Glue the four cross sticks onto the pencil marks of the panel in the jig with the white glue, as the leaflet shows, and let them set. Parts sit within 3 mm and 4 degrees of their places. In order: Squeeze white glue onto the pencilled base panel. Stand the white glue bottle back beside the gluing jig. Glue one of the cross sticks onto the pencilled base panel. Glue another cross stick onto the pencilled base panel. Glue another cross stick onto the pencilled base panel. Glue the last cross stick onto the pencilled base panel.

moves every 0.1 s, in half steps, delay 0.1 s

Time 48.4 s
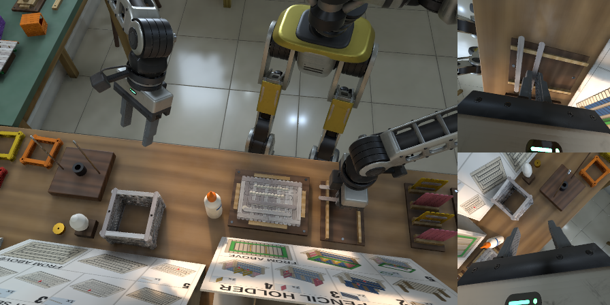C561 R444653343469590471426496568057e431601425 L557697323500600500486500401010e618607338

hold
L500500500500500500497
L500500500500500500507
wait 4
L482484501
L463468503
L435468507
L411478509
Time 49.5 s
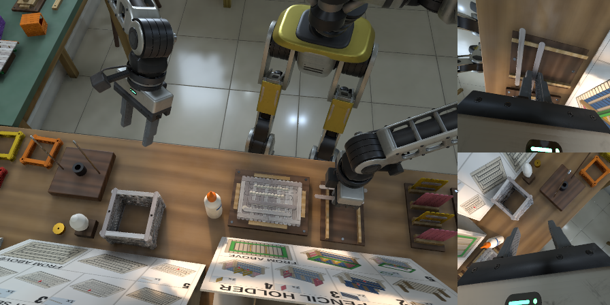C561 R444653343469590471426496568057e431601425 L551693324500600500486500401010e612605337

L400488510500498500500
L397494509
L397502509e404516508
L402512509e408518515
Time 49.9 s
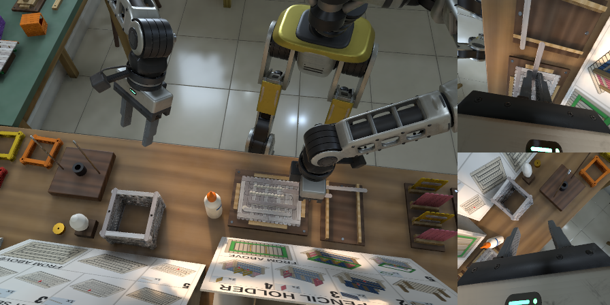C561 R444653343469590471426496568057e431601425 L529690326501600500487500401010e592608337

L420520508
L443526504
L470526500
R500500500 L490522499
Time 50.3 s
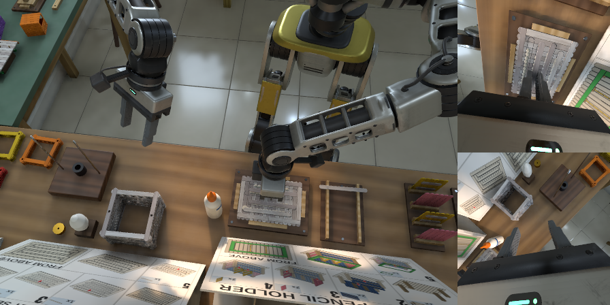C561 R444653343469590471426496568057e431601425 L513695328500600500487500401010e579614341

L498514501
L500504500
hold
hold
